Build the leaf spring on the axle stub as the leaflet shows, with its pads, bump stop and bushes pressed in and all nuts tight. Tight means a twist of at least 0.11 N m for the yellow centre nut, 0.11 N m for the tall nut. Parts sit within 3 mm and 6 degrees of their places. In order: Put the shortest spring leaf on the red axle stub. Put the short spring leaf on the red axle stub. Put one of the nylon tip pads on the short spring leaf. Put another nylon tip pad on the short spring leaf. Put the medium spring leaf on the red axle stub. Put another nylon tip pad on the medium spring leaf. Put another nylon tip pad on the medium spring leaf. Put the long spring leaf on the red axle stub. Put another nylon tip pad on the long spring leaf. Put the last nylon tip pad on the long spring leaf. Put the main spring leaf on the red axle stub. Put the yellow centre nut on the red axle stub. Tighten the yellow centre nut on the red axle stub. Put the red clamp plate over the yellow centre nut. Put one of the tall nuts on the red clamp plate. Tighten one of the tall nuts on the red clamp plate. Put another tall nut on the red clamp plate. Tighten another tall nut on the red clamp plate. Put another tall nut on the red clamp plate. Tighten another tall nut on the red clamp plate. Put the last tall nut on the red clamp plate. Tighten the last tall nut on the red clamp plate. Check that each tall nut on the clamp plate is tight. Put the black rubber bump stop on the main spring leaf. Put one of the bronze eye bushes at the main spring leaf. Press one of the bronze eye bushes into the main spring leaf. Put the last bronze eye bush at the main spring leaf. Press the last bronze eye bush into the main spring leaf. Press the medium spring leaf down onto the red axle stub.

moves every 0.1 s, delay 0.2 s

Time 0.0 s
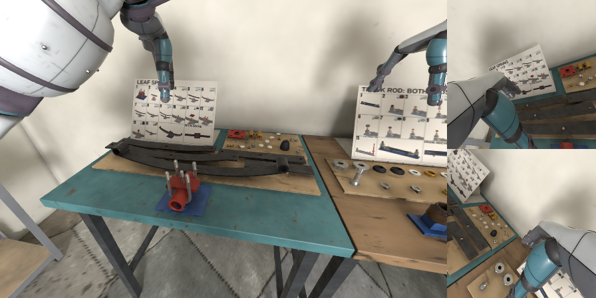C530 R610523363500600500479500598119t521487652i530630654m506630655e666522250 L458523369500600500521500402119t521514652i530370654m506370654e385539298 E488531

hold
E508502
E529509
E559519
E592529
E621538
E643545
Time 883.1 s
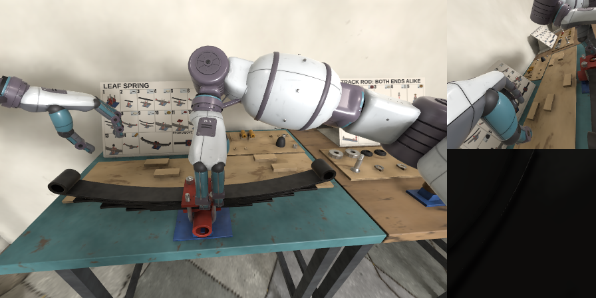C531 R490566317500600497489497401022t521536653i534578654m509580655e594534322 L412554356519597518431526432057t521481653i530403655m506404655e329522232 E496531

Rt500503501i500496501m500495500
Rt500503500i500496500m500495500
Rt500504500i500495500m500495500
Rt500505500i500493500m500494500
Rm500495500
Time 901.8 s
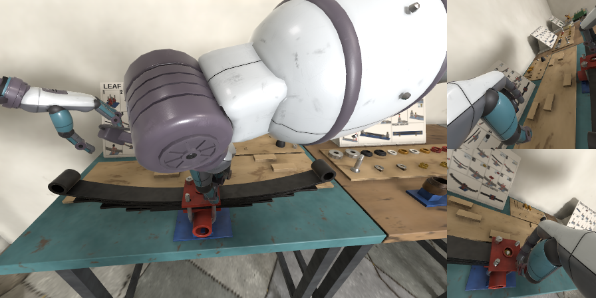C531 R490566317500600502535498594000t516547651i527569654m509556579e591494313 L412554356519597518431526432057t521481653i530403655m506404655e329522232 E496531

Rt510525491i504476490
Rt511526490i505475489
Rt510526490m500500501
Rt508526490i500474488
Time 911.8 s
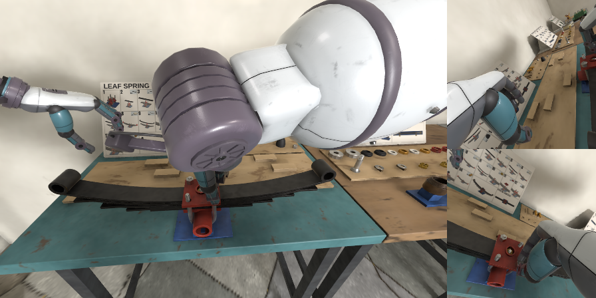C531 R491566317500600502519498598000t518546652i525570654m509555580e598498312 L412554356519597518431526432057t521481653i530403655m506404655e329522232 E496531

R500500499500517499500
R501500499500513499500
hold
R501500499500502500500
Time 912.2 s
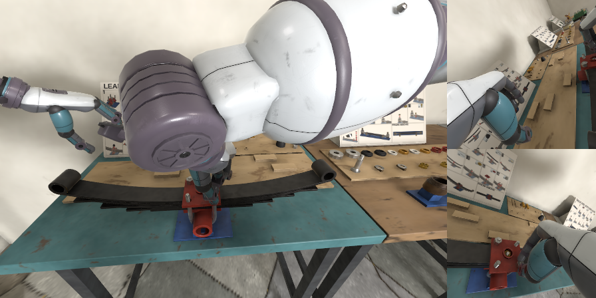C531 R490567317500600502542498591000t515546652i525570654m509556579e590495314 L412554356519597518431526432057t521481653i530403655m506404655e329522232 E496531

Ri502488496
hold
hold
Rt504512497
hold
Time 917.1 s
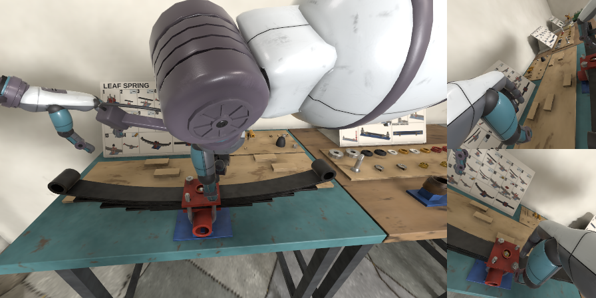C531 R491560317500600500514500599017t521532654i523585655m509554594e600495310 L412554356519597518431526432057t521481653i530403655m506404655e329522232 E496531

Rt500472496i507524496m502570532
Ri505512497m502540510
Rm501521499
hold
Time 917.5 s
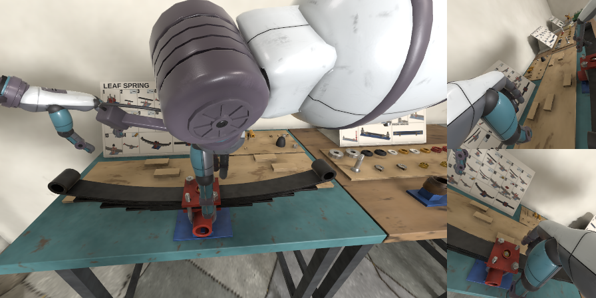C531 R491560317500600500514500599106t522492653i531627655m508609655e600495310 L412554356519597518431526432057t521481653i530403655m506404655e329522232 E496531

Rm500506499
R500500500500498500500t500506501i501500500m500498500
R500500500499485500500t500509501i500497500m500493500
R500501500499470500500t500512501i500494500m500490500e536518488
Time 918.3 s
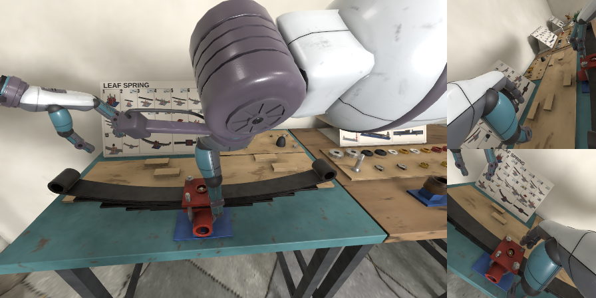C531 R491560317501600500478501598099t521499653i533618656m509620654e611501306 L412553356519596518431526432057t521481653i530403655m506404655e329522232 E496531

R500502501499460502500t500511500i500490500m500489500e530528485
R501502501499460502500t500511500i500490500m500489500
R501501501499460502500t500510500i500489500m500489500
R500501501499460501500t500509500i500489500m500489500
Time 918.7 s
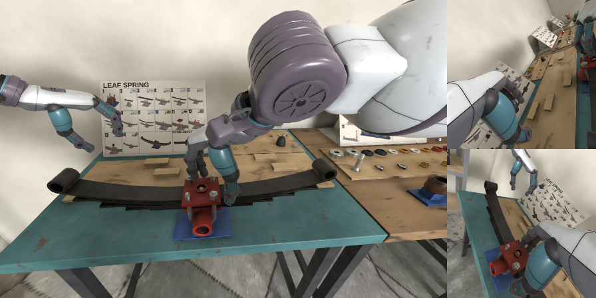C531 R490560317501600500428501569075t521513653i533610655m509606654e625512300 L412553356519596518431526432057t521481653i530403655m506404655e329521232 E496531

R499502501499460501500t500508500i500489500m500489500e498521506
R499502500499460501500t500508500i500489500m500489500
R500501500499460500500t500508500i500489500m500489500
R500501500499459500500t500509500i500489500m500494500e479520520
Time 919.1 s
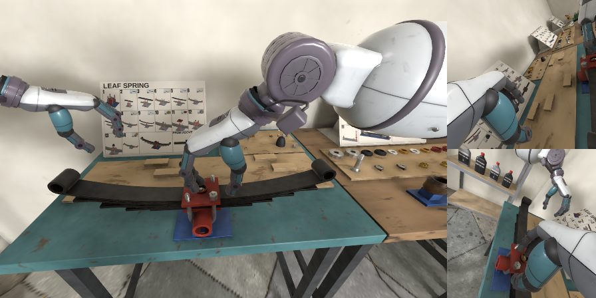C531 R491561317501600500402501519049t521524653i533596655m509592654e628522299 L412553356519597518431526432057t521481653i530403655m506404655e329522232 E496531

R499501501499459500500t500508500i500494500m500495500
R498501501499460500500t500503500i500494500m500496500
R498501500499460499500i500499500m500499500e464511524
R498501500499460499500t501504499i500496499m500497499
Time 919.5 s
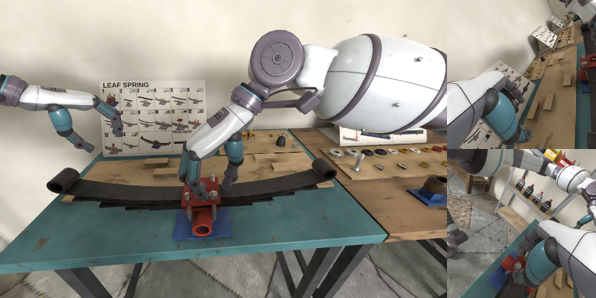C531 R491561317500600501408500461028t521534653i533583655m509582654e620530307 L412553356518597518431526432057t521481653i530403655m506404655e329521232 E496531

R498501500500460499500t500501500i500498500m500499500e460505523
R499503500500459499500t500501500m500499500
R499501500500459498500t500506499i500497499m500497499e458502520
R499500500500461498500t499500500i500499500m500499500
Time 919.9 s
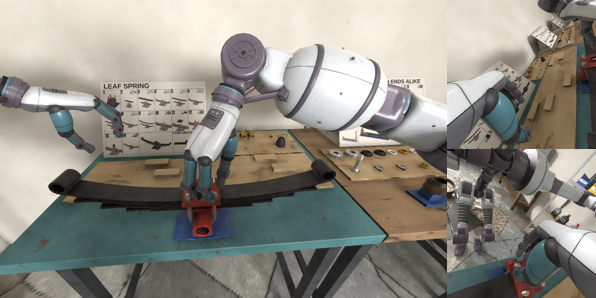C531 R490562317499600500444500417021t522537653i533579654m509579654e606535316 L412553356518597518431526432057t521481653i530403655m506404655e329522232 E496531

R499500499500474498500t500499500i500501500m500501500
Rm500502501
R501500500
hold
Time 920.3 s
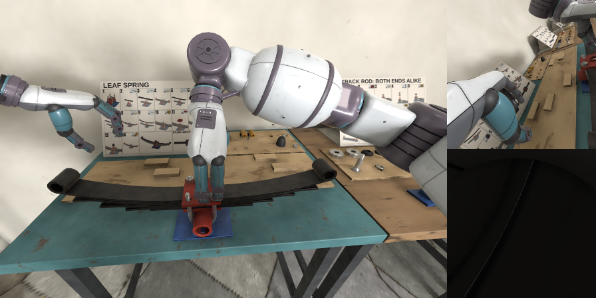C531 R490562317499600500492500400019t521538653i534578654m509578654e592537323 L412553356519597518431526432057t521481653i530403655m506404655e329521232 E496531

R500500500500499500500t500501500i500499500m500499500
R500502500500495500500e496497501
R500505500500490500500t501507499i500497499m500497499e494491502
R500507500500487500500t500502500i500499500m500499500e493485502
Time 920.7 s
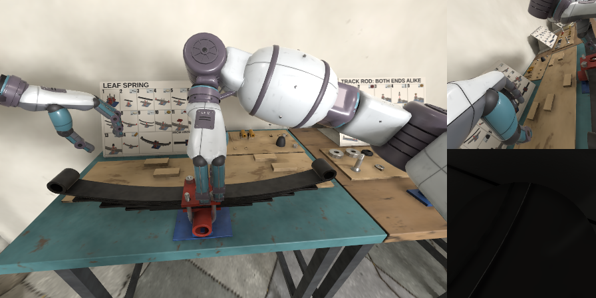C531 R490562317500600500494500400022t521537653i534579655m509579655e590537323 L412553356519597518431526432057t521481653i530403655m506404655e329521232 E496531

R500507500500488500500t500503499i500498499m500498499
R500505500500492500500t500504499i500497500m500497499
R501505500t500503499i500498499m500498499
R501503500i500499500
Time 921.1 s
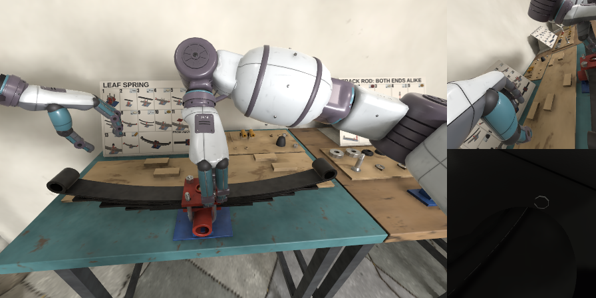C531 R490564317500600500510500401016t522540653i534577654m509577654e588533324 L412553356519597518431526432057t521481653i530403655m506404655e329521232 E496531

R500503499t501504499i500499500m500499500
Rt501505499
Rt501506499m500498500
Rt500498501i500503501m500503501
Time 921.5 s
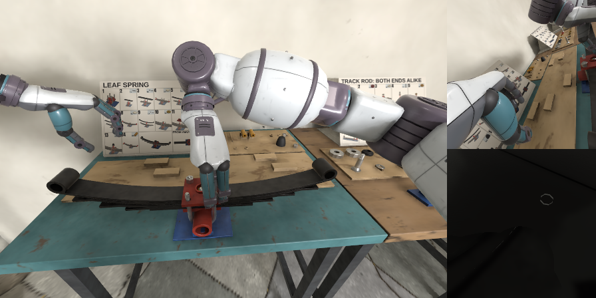C531 R490565317500600500513500401014t521541652i534575654m509575653e587534324 L412553356519597518431526432057t521481653i530403655m506404655e329521232 E496531

Rt500497501
Rt500499501i496493500m497494501
Rt501506501i496493500
Rt501506500i497493499
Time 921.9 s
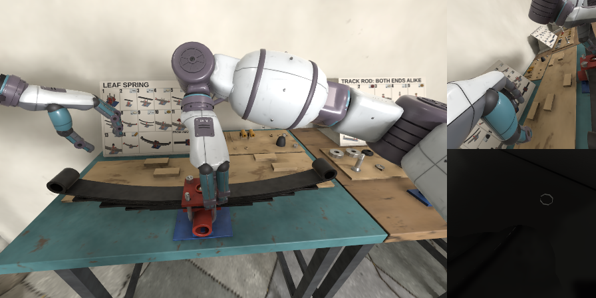C531 R490565317500600500513500401017t521538653i533577655m509577654e587534324 L412553356519597518431526432057t521481653i530403655m506404655e329521232 E496531

Ri499497500
Rt501506499i500497500
Rt501506499
hold
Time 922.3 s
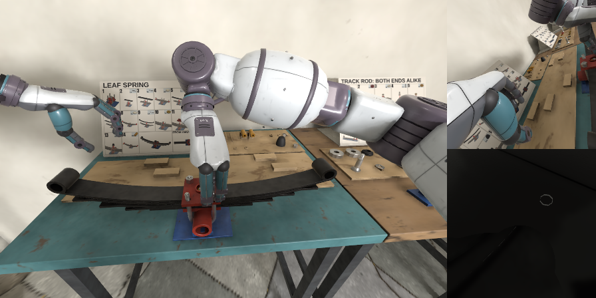C531 R490565317500600500513500401007t521541654i530570655m506569654e587534324 L412553356519597518431526432057t521481653i530403655m506404655e329521232 E496531

R500501500500500500500t501507498i500497499
hold
Rt501508498i500496498
Rt502509498i499496498
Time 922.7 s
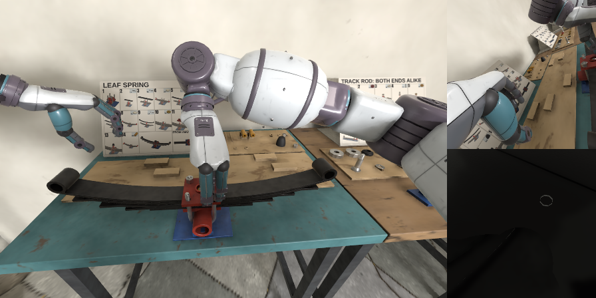C531 R490565317500600500513500401005t521543654i530569655m506569654e587534324 L412553356519597518431526432057t521481653i530403655m506404655e329521232 E496531

Rt502510497
Rt502507498i499499500
R499501498500501500500i499500500
R500501499500506500500i500501501e507497497
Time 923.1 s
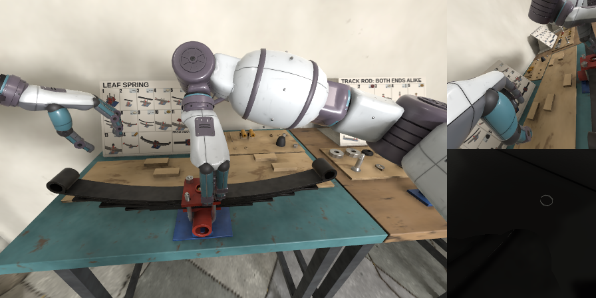C531 R491565317500600500513500401002t522545653i530567654m506568654e587534324 L412553356519597518431526432057t521481653i530403655m506404655e329521232 E496531

R501502499500513500500t501506499i500501501
R501502499500516500500t501505499
R500502498500517500500t501504499
R500501498500517500500t501503499i500499499
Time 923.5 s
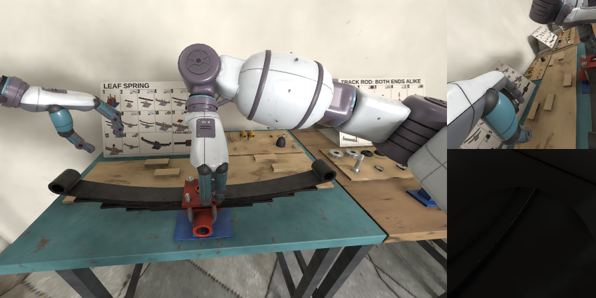C531 R491566317500600500501500400004t522544653i530569655m506568655e590534323 L412554356519596518431526432057t521481653i530403655m506404655e329522232 E496531

R499501498500517501500i500499499e517498493
R499501499499517501500t500504499i500498499
R499501500499517501500
R500501500500517501500
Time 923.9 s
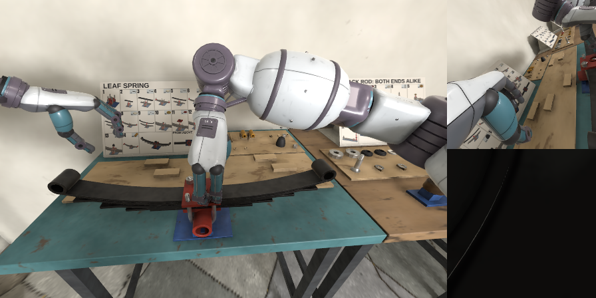C531 R491566317501600500477501403005t523543653i530568655m506569655e596533321 L412554356519597518431526432057t521481653i530403655m506404655e329521232 E496531

R499501500500516501500t499505500e516497492
R499501500500510501500
Rt498504499i499500500
hold
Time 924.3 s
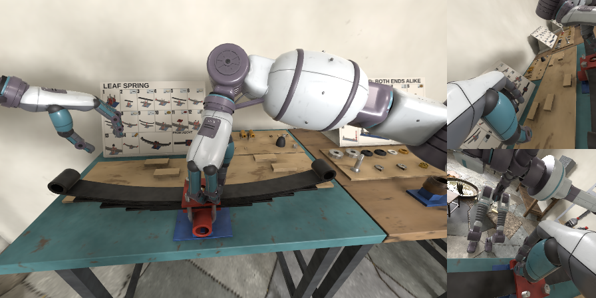C531 R490566317500600500454500411003t523544654i530568655m506569655e603533318 L412554356519596518431526432057t521481653i530403655m506404655e328522232 E496531

Rt498504498
Rt498503498i500499500
Rt498503498i501498500
Rt498504498
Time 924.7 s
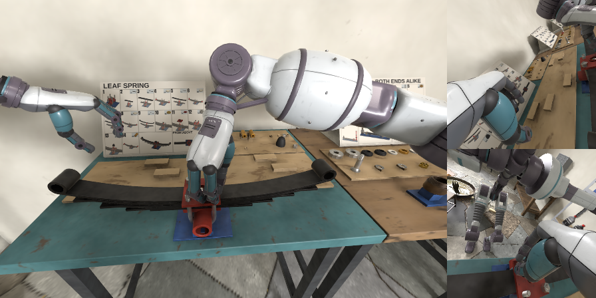C531 R490566317500600500453500411004t522544654i529569655m506569655e604532317 L412554356519597518431526432057t521481653i530403655m506404655e329522232 E496531

hold
Rt499504499i500499499
Rt500505500
Ri499500499
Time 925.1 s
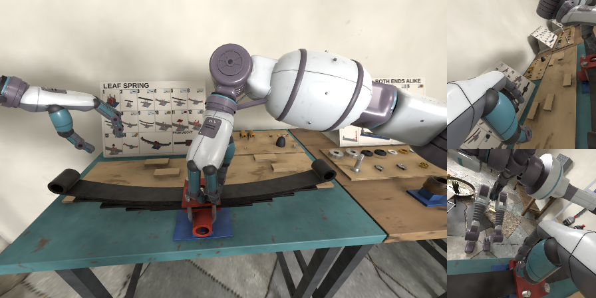C531 R490566317500600500454500411004t521543653i530568655m506569655e604532317 L412554356519597518431526432057t521481653i530403655m506404655e329522232 E496531

Rt500506501i499500500
Rt500506500
Rt500506499i500499500
Rt500504498
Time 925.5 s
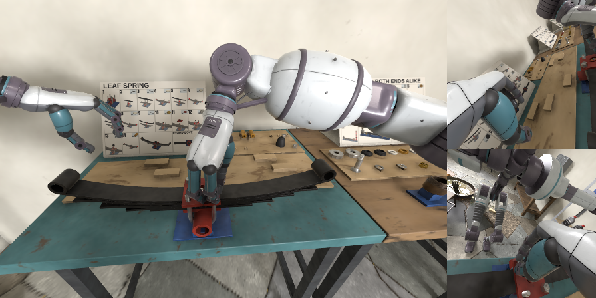C531 R490566317500600500454500411003t521545654i530569655m506569655e604532317 L412554356519597518431526432057t521481653i530403655m506404655e329522232 E496531

Rt500503497
Rt499501496
Rt499502496
R500500500500501500500
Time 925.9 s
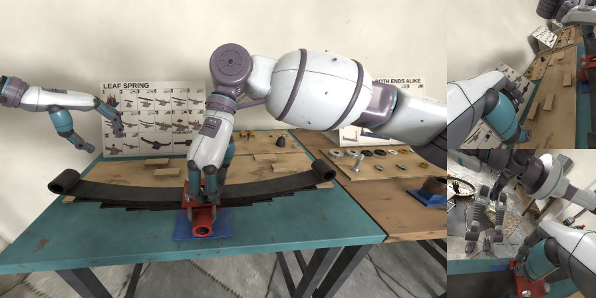C531 R490566317500600500454500411003t522544653i530569655m506568654e604532317 L412554356519597518431526432057t521481653i530403655m506404655e329522232 E496531

R500501500500506500500t499503500
R500500499500513500500t500506502
R500500499500517500500t501506502
R500501499500518500500t501507501
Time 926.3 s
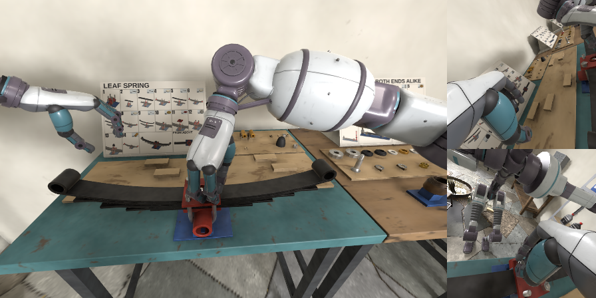C531 R491566317500600500448500414004t521544651i530569655m506568654e605532316 L412554356519596518431526432057t521481653i530403655m506404655e329522232 E496531

R500501499500518500500t502506500e517495490
R500501499500518500500
R499501499500518501500t502504499
R499501499500517501500t502503497
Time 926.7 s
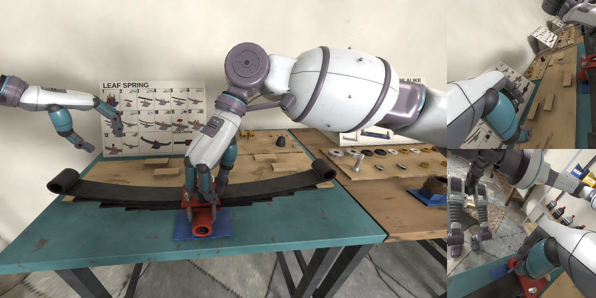C531 R491565317501600500428501431003t521545654i530569655m506569655e611530313 L412553356519597518431526432057t521481653i530403655m506404655e328521232 E496531

R499501500500512501500t501502497
R499501500t500501496e505497496
Rt500502496i499499500
Rt499503499
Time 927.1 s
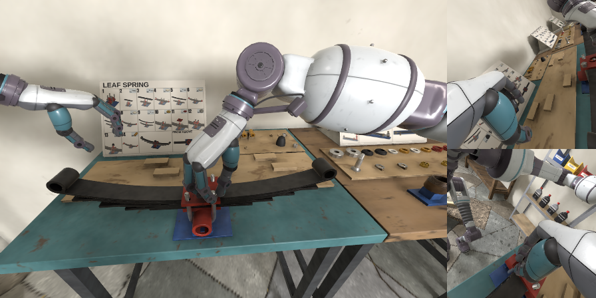C531 R491565317500600500415500447004t523544653i530568655m506569655e617529309 L412553356519596518431526432057t521481653i530403655m506404655e328521232 E496531

Rt499503501
Rt499507502
Ri500499499
Rt498508501i501499499
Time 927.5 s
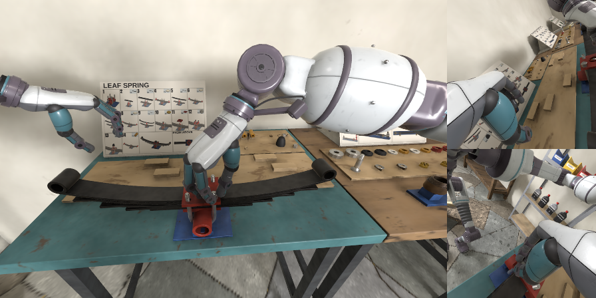C531 R491566317500600500415500447004t523544652i529568655m506569655e618529309 L412553356519596518431526432057t521481653i530403655m506404655e329522232 E496531

Rt498505500
Rt496504499i501499500
Rt496501498
Rt495496497i499500500m500498499
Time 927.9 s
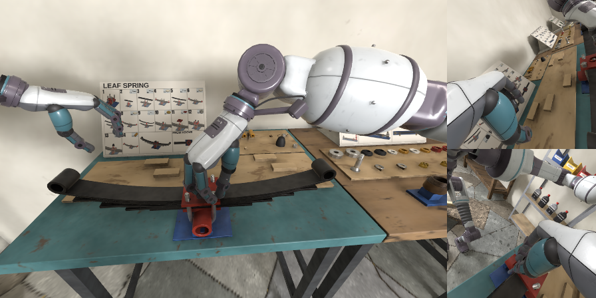C531 R491566317500600500415500447001t524547655i530568654m506569655e618529308 L412553356519597518431526432057t521481653i530403655m506404655e328521232 E496531

Rt494496497i499501500m500499500
Rt493495497
Rt494496499
Rt498499501
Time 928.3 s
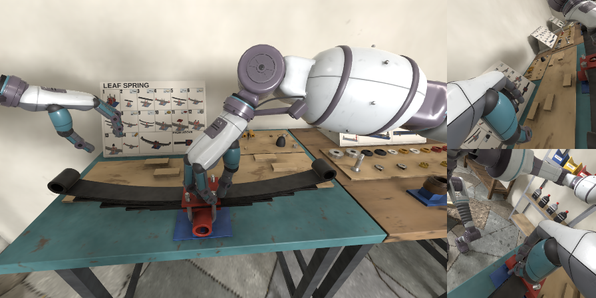C531 R491566317500600500415500447004t522544652i530568654m506569655e618529308 L412553356519597518431526432057t521481653i530403655m506404655e329521232 E496531

Rt501495502i500503500m500506499
Rt503494501i500507500m500508499
Ri500507500
Ri500507500m500507501
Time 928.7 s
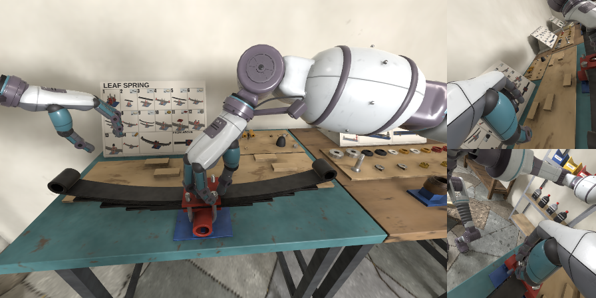C531 R490566317500600500415500447012t519539653i530570654m506571654e618529309 L412553356519596518431526432057t521481653i530403655m506404655e329521232 E496531

Ri500508501m500505501
Ri500506500
hold
Ri500501500
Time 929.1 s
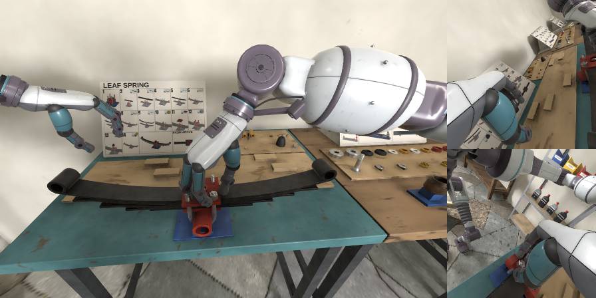C531 R490566317500600500415500447025t521534653i530581655m506580654e618529308 L412553356519597518431526432057t521481653i530403655m506404655e329521232 E496531

hold
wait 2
R501500500500494500500
R502500499500487500500
R502500500500484499500
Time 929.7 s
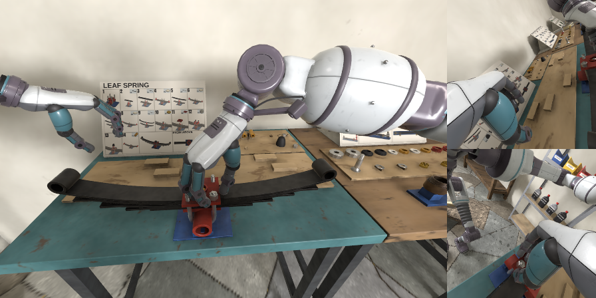C531 R491566317500600500416500446027t521534653i530582655m506581655e618529308 L412553356519596518431526432057t521481653i530403655m506404655e329521232 E496531

R501499500500484499500
R501499500500484500500e485501509
R502500499500484500500
R502501499500484499500
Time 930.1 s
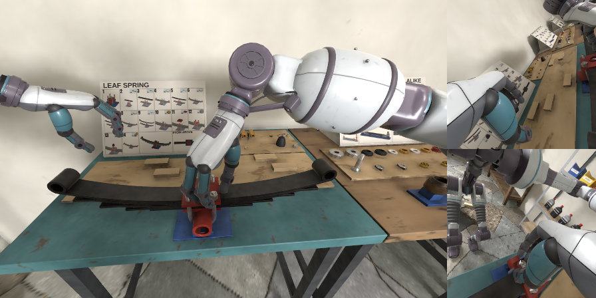C531 R491566316500600500430500428027t521534653i530582655m506581655e613531312 L412553356519597518431526432057t521481653i530403655m506404655e329521232 E496531

R501501499500485499500
R500501500500491499500
hold
hold
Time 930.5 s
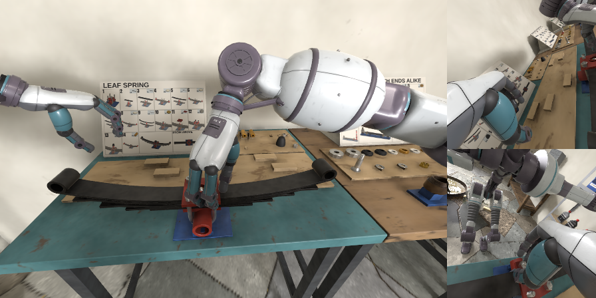C531 R492566316500600500448500415027t521534653i530582655m506581655e608533315 L412553356519597518431526432057t521481653i530403655m506404655e329521232 E496531

hold
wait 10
R500500500500499500500
Re500497500
hold
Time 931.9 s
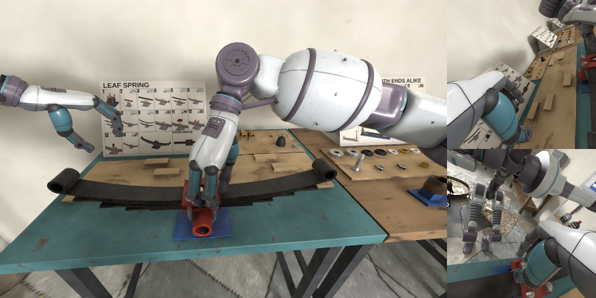C531 R492566316500600500448500414027t521534653i530582655m506581655e607533315 L412553356519597518431526432057t521481653i530403655m506404655e329521232 E496531

hold
hold
hold
Rt500506501m500493500
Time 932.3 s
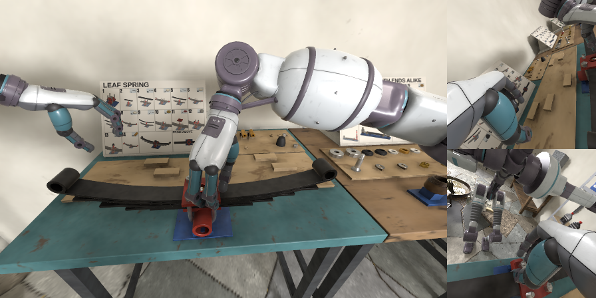C531 R492565316500600500449500414027t521534653i530582655m506581655e607532315 L412553356519597518431526432057t521481653i530403655m506404655e329521232 E496531

hold
Rt500507501m500493500
Rt501510500m500492498
Rm500491498
Rt501507499m500491497
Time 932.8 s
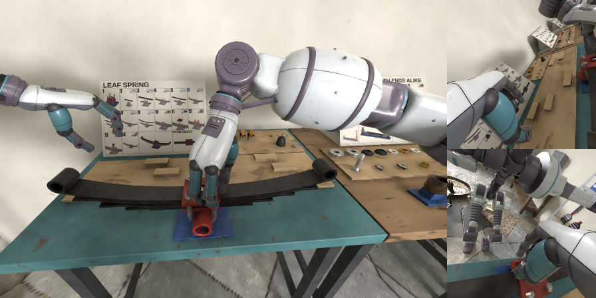C531 R492565316500600500449500414017t521540654i530582655m506574655e607532315 L412553356519596518431526432057t521481653i530403655m506404655e329521232 E496531

Rt501509498m501490496
Rt501510497m501490495
Rt500512496m501489494
hold
Rt497512496
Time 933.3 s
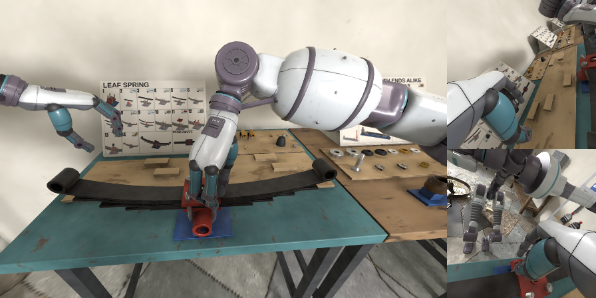C531 R492565316500600500449500414009t523546654i530582655m506570654e607532315 L412553356519596518431526432057t521481653i530403655m506404655e329521232 E496531

Rt495509496m501489494
hold
hold
hold
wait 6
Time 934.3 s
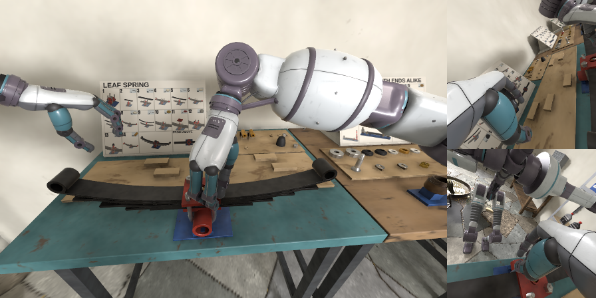C531 R492566316500600500449500414004t525551652i530582655m506570654e607532315 L412553356519596518431526432057t521481653i530403655m506404655e329521232 E496531

hold
Rt494492502m500505500
Rt495490500m500506499
R500500501t496491500m501506500
Rt498492499m501506499
Rt500489500m500507501
Rt497487501m499505501
